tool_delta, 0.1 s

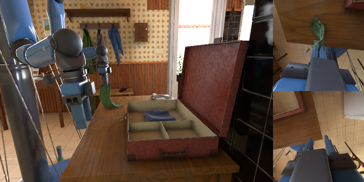R -161 194 418, 9 100 0, 0 0 -100, 40. L -218 202 1033, 2 98 17, -9 18 -98, 8. Base. Camera 388, -1 24 97, 100 2 0

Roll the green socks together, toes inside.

L501513509501499496501 B500500500
